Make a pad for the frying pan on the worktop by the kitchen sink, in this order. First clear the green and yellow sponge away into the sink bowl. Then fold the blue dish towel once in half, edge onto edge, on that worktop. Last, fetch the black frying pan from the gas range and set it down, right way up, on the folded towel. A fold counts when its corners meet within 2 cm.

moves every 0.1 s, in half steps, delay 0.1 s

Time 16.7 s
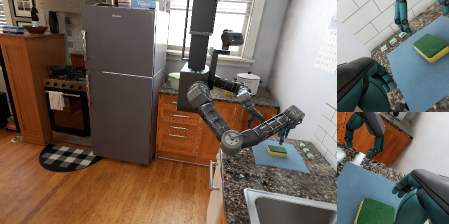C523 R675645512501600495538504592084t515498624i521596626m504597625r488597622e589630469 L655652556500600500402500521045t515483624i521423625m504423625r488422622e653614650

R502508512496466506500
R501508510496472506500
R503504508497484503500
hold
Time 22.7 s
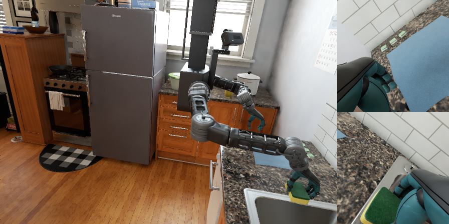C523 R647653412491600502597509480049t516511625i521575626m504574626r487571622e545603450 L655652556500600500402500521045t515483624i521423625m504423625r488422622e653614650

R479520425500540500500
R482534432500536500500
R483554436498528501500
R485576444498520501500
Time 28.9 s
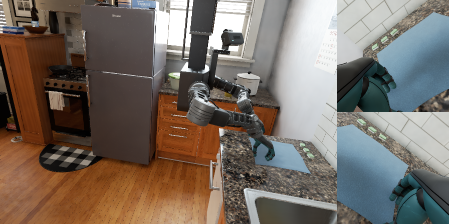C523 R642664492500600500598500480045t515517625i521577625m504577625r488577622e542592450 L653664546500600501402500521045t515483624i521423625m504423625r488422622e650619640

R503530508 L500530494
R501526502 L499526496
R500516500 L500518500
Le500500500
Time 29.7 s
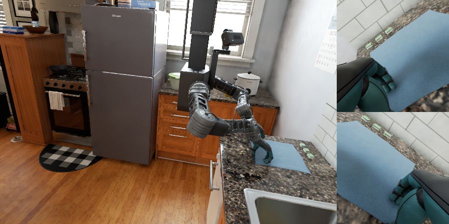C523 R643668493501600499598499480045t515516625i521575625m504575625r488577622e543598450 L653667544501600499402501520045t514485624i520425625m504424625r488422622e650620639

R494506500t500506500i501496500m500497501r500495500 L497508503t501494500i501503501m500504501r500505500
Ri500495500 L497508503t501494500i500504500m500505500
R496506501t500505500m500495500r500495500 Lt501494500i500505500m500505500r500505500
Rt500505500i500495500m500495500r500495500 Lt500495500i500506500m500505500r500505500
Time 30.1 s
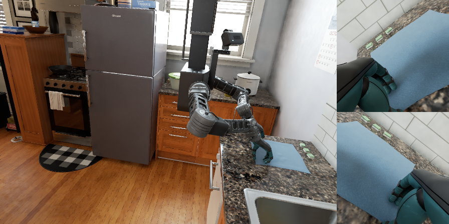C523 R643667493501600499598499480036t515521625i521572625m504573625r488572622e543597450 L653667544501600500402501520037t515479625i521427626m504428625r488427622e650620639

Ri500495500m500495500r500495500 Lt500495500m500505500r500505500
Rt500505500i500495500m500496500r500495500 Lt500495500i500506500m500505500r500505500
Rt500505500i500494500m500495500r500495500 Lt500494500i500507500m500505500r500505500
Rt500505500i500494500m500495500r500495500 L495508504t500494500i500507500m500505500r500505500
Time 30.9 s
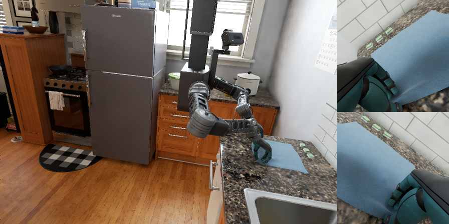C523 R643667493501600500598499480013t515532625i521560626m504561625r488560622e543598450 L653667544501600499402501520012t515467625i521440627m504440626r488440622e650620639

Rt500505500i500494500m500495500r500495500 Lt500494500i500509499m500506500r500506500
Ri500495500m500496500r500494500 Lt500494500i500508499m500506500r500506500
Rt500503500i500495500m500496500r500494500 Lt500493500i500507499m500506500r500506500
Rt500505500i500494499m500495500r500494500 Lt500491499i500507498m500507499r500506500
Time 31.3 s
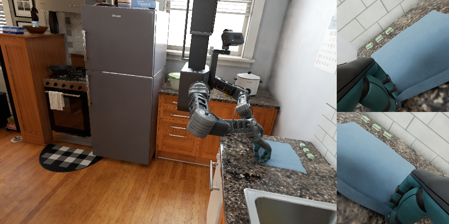C523 R643667493500600500598499480003t515537625i521554626m504555625r488552622e543598450 L653667544501600500402501520001t515463626i522447626m504445627r488448622e650620639

Ri500493499r500494500 Lt501488496i499507497m500504498r500506500
Rt500506499i500498499m500495500 Lt503471488i498517493m501509495
Rt500502499m500495500 Lt505458477i497525488m501513492
Rm500495500 Lt506456474i496527486m501515492
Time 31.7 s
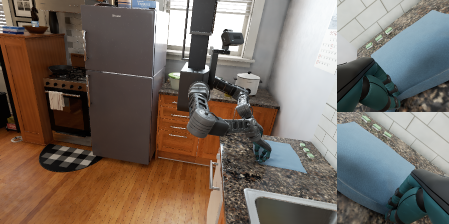C523 R642667493500600500598500480000t515537625i521552626m504551626r488547622e543598450 L653667544501600500402501520000t515460625i523448626m504445626r488453622e650620639

Rt501512496i499491497m500498498
Rt503528489i498483493m500495496
Rt505541479i497476488m501491494
R496506499t506544475i496474486m501489493
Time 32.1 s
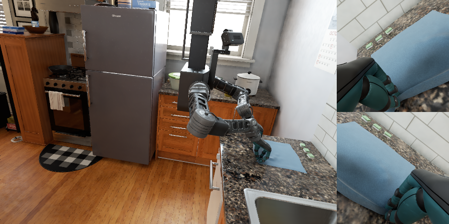C523 R642667493500600500598500480000t516539625i523551626m506549625r488547622e543598450 L653667544501600500402501520000t515460625i522448626m503446626r488453622e650620639

Ri494475487m500490494
Rt505541476i495474486
R496502499t505541476i496473486 L497508503
R500488500m503491495 L501492502
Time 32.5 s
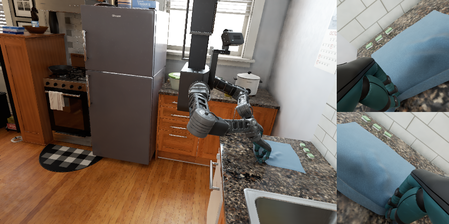C523 R642667493500600500598500480000t516541624i522552626m502548624r488547622e543597450 L653667544500600500402501520000t515460625i522448626m503446626r488453622e650620639

R506470498t505541476i496472485 L507472502
R512456498 L511456501
R513454496 L514454497
R508472497 L508472497
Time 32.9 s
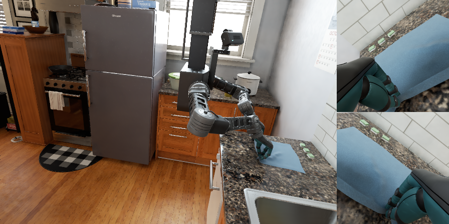C523 R644660493500600500598500480000t516541624i522552626m502548624r488547622e543596450 L655660544500600500402500521000t515459625i522448626m503446626r488453622e651617639

hold
R498500501
hold
hold
hold
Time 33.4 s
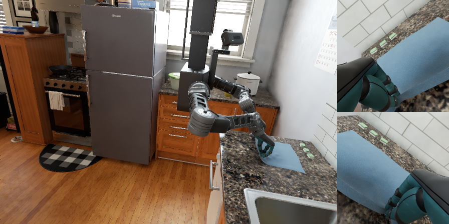C523 R644659493500600500598500480000t516541624i522552626m502548624r488547622e543596450 L655658544500600500402500521000t515459625i522448626m503446626r488453622e651617639

hold
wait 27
R522486495 L524484496
R543470490 L547470491e506478500
R563464485 L568462488e508470497
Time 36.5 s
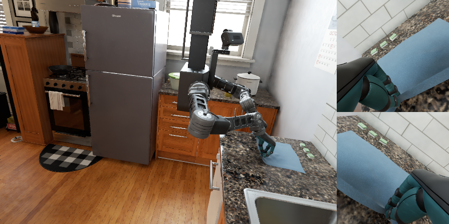C523 R648656492500600500598500480000t516541624i522552626m502548624r488547622e545604451 L659656543500600500402500521000t515459625i522448626m503446626r488453622e651615638

R566468484499500498500 L573466486e506470494
R568478484 L575476485
R570488483 L577488485
R570502483500502500500 L578502487
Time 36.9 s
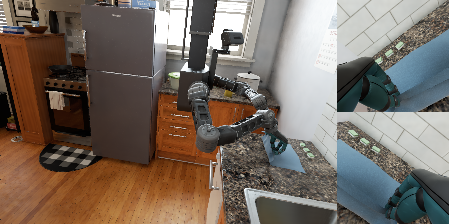C523 R664651489500600500598500480000t516541624i522552626m502548624r488547622e557621455 L676651539500600501402500521000t515459625i522448626m503446626r488453622e652610637

R566512484 L574512488500502500500
R563522485498504501500 L570524487
R558528485 L566532489499502498500
R554532486 L562536490499502498500e495504485
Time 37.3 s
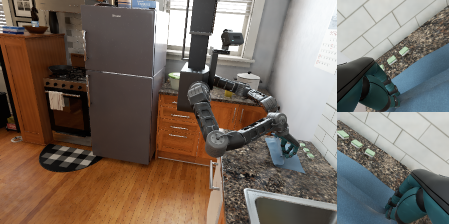C523 R675655486499600500598501478000t516541624i522552626m502548624r488547622e569629460 L688654537500600501402499522000t515459625i522448626m503446626r488453622e651611633

R546532487499502498500 L554532492
R528522491 L535520497
L513510500
hold
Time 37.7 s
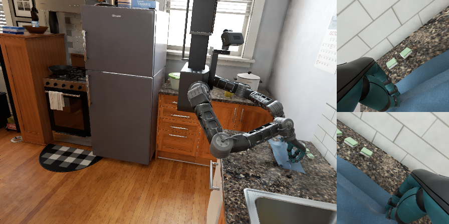C523 R682659485499600500597501477000t516541624i522552626m502548624r488547622e574632463 L696658535500600500403500522000t515459625i522448626m503446626r488453622e650611631

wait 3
L501502502
hold
hold
R506510494499502498500 L511512501500502500500
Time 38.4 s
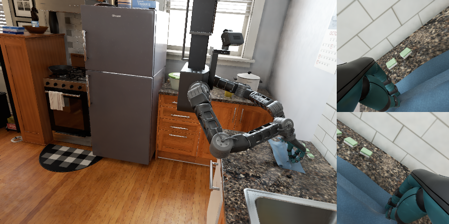C523 R682659485500600500597500477000t516541624i522552626m502548624r488547622e573632463 L696659535500600500403500522000t515459625i522448626m503446626r488453622e650611631

R515520493499504498500 L519522500500504500500
R519528494500504500500 L523528499
R517524494 L523526499500502500500t506458475
R511516494t503529485i498481491m502496497r499505500 L515518499t504469484i497518491m501509495r499495500
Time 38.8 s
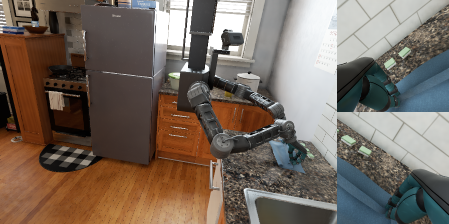C523 R685663484500600500597500476000t516541624i522552626m502548624r488547622e576634465 L699662535500600500403500524000t515459625i522448626m503446626r488453622e649613629

Rt501506496i499499498m501507500r499511500 L507508502t502493495i499500498m501498498r499487500
Rt500489500i500512500m501514501r500514500 Lt500511499i499487500m501490499r500484500
Rt500486501i501512499m501516502r500515500 Lt500514500i498485500m500490500r501490500
R497500499500502500500t499484502i500512499m501513502r501509500 Lt499515501i499488499m500491500r501492500
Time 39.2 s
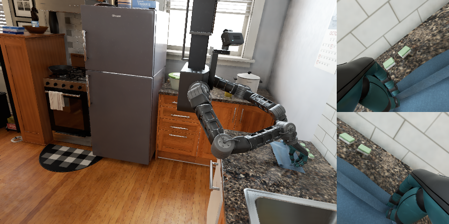C523 R686664484500600500597500475012t516534624i521562626m504561625r487561622e576634465 L701664535500600500403500525014t515466624i522438626m504437625r487438622e649613629

Rt499493501i500505500m501505501 Lt500506500i499496499m500497500r500496500
R500500500t500499500i500501500m500501500 Lt500501500i500501500
R504502499i500498500 L502502499
R518506496 L515506495e499488490
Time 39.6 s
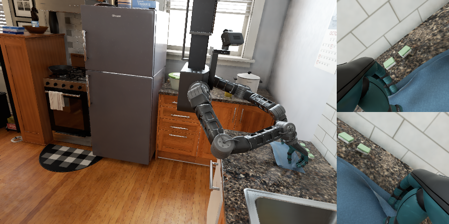C523 R686664484500600500597500475024t515527625i521567626m504566625r488565622e576634465 L701664535500600500403500525024t515472624i521434625m504434625r487434622e649613629

R534512495 L530512488e496478476
R547510497 L539508483e492480463
R550506498 L539506478
R546502497 L534504482
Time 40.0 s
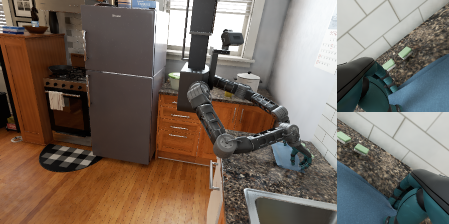C523 R694666483500600500597500475023t515528625i521565625m504566625r488565622e583635469 L708666532500600500403500525023t515472624i521435626m504434625r487434622e648610622

R538504494 L529504492
R523502486 L520502510
R507502477 L511502522
R494502470 L507502527
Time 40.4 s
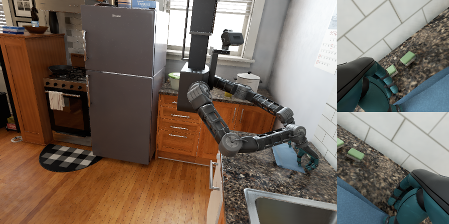C523 R699666480500600500597500475023t515528625i521565625m504566625r488565622e587635471 L712666532500600500403500525023t515472624i521435626m504434625r487434622e647610620

R492502469 L507502527
R492502471 L507502527
R493500473 L506502525
R494500483 L503502516
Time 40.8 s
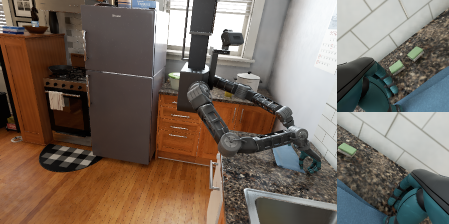C523 R698667475500600500597500475023t515528625i521565625m504566625r488565622e585634469 L713667537500600500403500525023t515472624i521435626m504434625r487434622e649611626

R497500492
L501500502
hold
R500494500 L501494502t499499500
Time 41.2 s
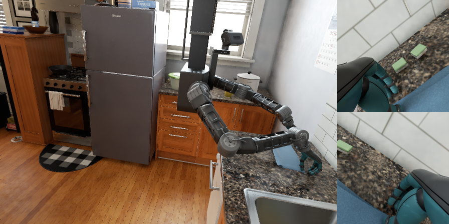C523 R697667474500600500597500475023t515528625i521565625m504566625r488565622e585634469 L714667539500600500403500525023t515472624i521435626m504434625r487434622e649611627

R496468499 L496466501
R489438497 L490436508e513468521
R465422495 L472422524
R437428494 L451430542
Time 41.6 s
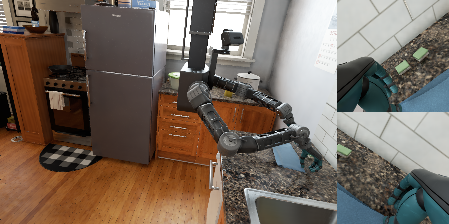C523 R696659473500600500597500475023t515528625i521565625m504566625r488565622e583631466 L712658540500600500403500525022t515471624i521435626m504434625r487434622e652606632

R423444492 L439446550t500501500
R430460494 L443460544
R458478495e465478478 L469474527
L489488510
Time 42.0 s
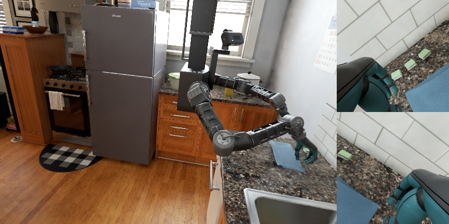C523 R681648472500600500597500475023t515528625i521565625m504566625r488565622e572626460 L701647549501600500403501525023t514472624i521435626m504434625r487434622e654604645

hold
hold
R486496515508504497500t500494500i500506500m500506500r500506500 L487502513501490497500
R472492528517508494500t500485500i500515500m500515500r500512500 L472502528502478493500e502496518
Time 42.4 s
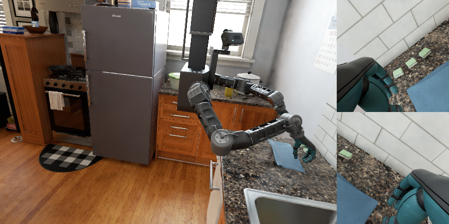C523 R681647472500600500597500474023t515528625i521565625m504566625r488566622e571626459 L701647550500600500403500524023t514472624i521435626m504434625r487434622e654604645

R458490539523512492500r500512500 L458504539503468489500e502498518
R453490543527512491500m500508500r500509500 L455502542503464489500e501498516
R452488546528514491500 L455502542503464489500
R453488547528514491500 L455500542503464489500
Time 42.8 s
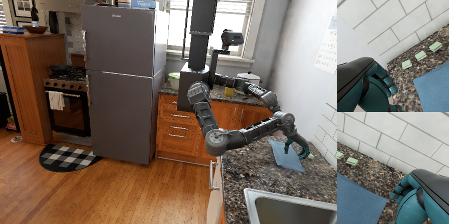C523 R672645482508598519594499465052t515513625i521580625m504580625r488580622e561624456 L692647559508600502400508499023t514472624i521435626m504434625r487434622e655604649

R453490547528514491500 L453502543503462489500
R451490548528514491500 L454502545503462491500e499504498
R451490548528514491500 L453502543503462491500e501486497
R451490550528514491500 L455502542504462488500e503468491
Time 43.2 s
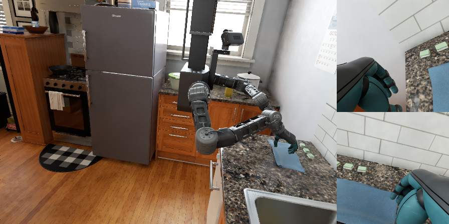C523 R664643491516593534590500457052t515513625i521580625m504580625r488580622e548619454 L684648567514599505404515477023t514472624i521435626m504434625r487434622e655604650

R453490549528512491500 L455502542504462488500e503454484
R453492547528512491500 L455502542503464491500
R459492541527512491500 L460500539503468491500e498412475
R466496532522510495500 L466502532504472492500e495412472
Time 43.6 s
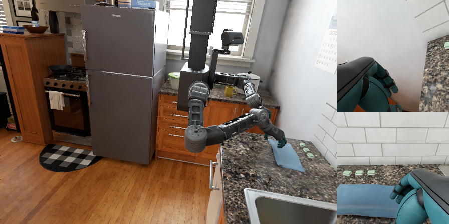C523 R654640501527583549586503449052t515513625i521580625m504580625r488580622e537625457 L675648575520597511414523454023t514472624i521435626m504434625r487434622e655593647

R480496517511506496500 L483498518503482495500e495446478
R493498504 Le497484492
L500500500
hold
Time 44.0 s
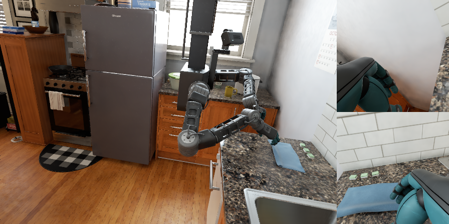C523 R651640504531578554584505446052t515513625i521580625m504580625r488580622e534630460 L672648579522596514420526446023t514472624i521435626m504434625r487434622e654586645

hold
B498500500
B495500501
L498500501 B491500502
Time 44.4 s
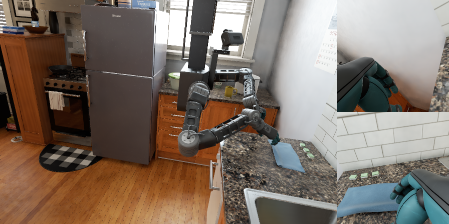C523 R650639505530578554584505446052t515513625i521580625m504580625r488580622e534630460 L671648579522597515420526446023t514472624i521435626m504434625r487434622e654586645

B488500502
B484500502
B480500503
B476500504
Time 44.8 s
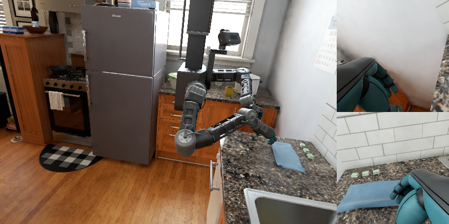C523 R644639507530578555585505447052t515513625i521580625m504580625r488580622e528630461 L664648581521597515421526445023t514472624i521435626m504434625r487434622e647586647

B473500505
B470500505
B467501505
B463501506
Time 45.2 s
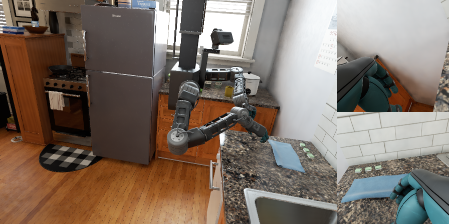C523 R633639511529578555585505448052t515513625i521580625m504580625r488580622e519630463 L652648585521597515421526444023t514472624i521435626m504434625r487434622e635586650

B460501507
B457501507
B454501507
B450502508
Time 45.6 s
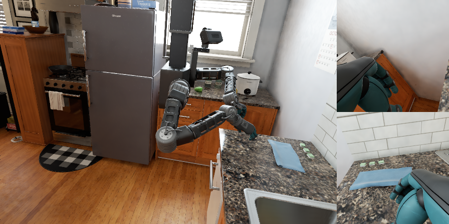C523 R620639515528578555586505450052t515513625i521580625m504580625r488580622e504630466 L637648590521597515422526443023t514472624i521435626m504434625r487434622e617586655

B447503509
B444503509
B442502510
B440503510
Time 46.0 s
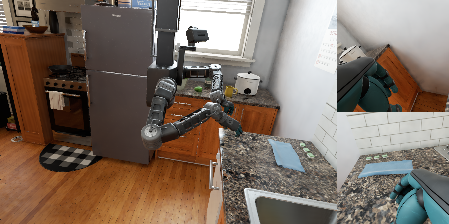C523 R597640523526578556588505452052t515513625i521580625m504580625r488580622e486630470 L612648599520597516424526440023t514472624i521435626m504434625r487434622e593586662

B437504510
B434505510
B432506511
B431507512
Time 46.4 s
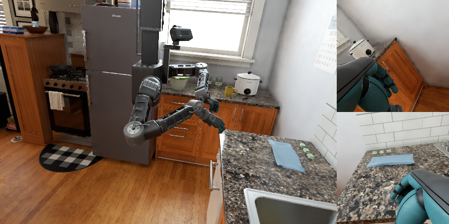C523 R576640530525578557589505454052t515513625i521580625m504580625r488580622e464630474 L589648606520597517426526438023t514472624i521435626m504434625r487434622e566586670

B429507512
B427507512
B425508512
B424510512
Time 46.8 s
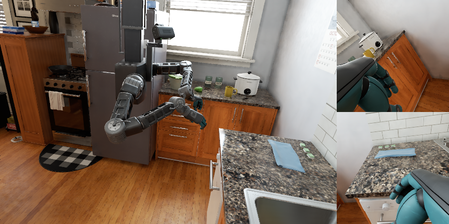C523 R549640539523578558590505458052t515513625i521580625m504580625r488580622e439630480 L560648616519597517428526436023t514472624i521435626m504434625r487434622e534586679

B423511513
B422511513
B421511513
B420512513
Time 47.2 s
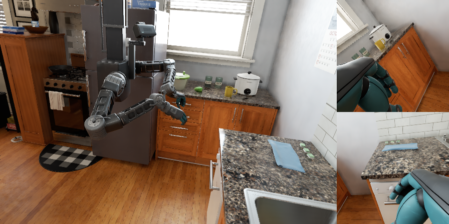C523 R521640549521578559592505461052t515513625i521580625m504580625r488580622e413630486 L528648626519597518430526433023t514472624i521435626m504434625r487434622e500585688

B419514513
B419515513
B419515513
B420515513
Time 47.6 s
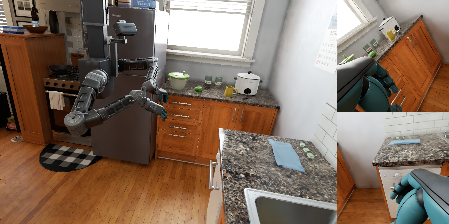C523 R490640560519578559593505464052t515513625i521580625m504580625r488580622e385630492 L495648637518597519433526431023t514472624i521435626m504434625r487434622e465586698

B420517513
B421518513
B421518513
B421518513
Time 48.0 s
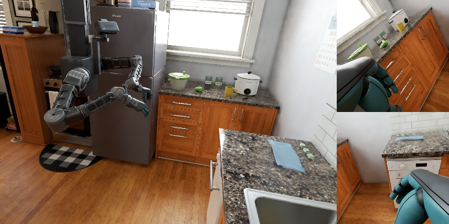C523 R460640571517578560595505468052t515513625i521580625m504580625r488580622e357630499 L462648648517597519435526428023t514472624i521435626m504434625r487434622e430586707

B422519513
B424520513
B426520513
B427520512
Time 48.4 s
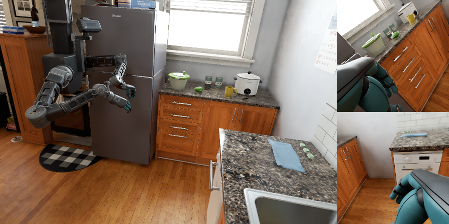C523 R431640581514578561596505471052t515513625i521580625m504580625r488580622e331630506 L430648658517597520438526426023t514472624i521435626m504434625r487434622e395586717

B428520512
B430520512
B432521512
B434521511
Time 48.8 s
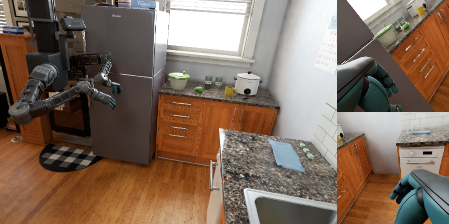C523 R400640592512578561597505475052t515513625i521580625m504580625r488580622e306630512 L396648669516597521441526424023t514472624i521435626m504434625r487434622e363586725

B436520511
B439520510
B442520510
B444520510
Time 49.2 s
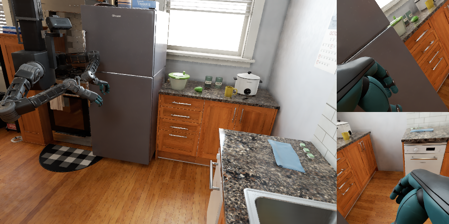C523 R376640600510578561597505478052t515513625i521580625m504580625r488580622e284630518 L370648677515597521443526422023t514472624i521435626m504434625r487434622e335586732

B446519509
B449518509
B452518508
B455517508
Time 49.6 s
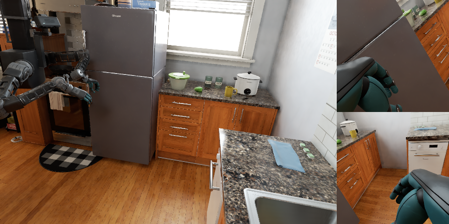C523 R358640606509578561598505480052t515513625i521580625m504580625r488580622e265630523 L350648683515597521445526421023t514472624i521435626m504434625r487434622e311586738

B458516507
B461515507
B464515506
B467513506
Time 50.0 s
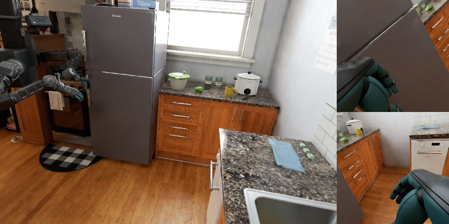C523 R340640613508578562598505482052t515513625i521580625m504580625r488580622e250630527 L331648689514597522447526420023t514472624i521435626m504434625r487434622e292586743

B471512505
B474511505
B477510504
B480508504
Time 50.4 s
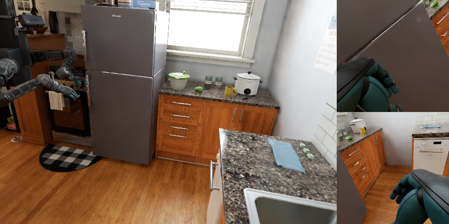C523 R331640616507578562598505483052t515513625i521580625m504580625r488580622e240630529 L321648693514597522448526419023t514472624i521435626m504434625r487434622e279585747

R500500500 B484507503
B487505502
B491504501
B494503501
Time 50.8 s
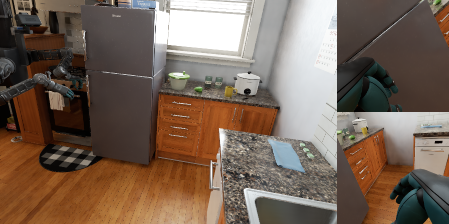C523 R325640618506578562599505484052t515513625i521580625m504580625r488580622e235630531 L314648694514597522448526419023t514472624i521435626m504434625r487434622e273585748

hold
B499500504
B499500511
B497501520
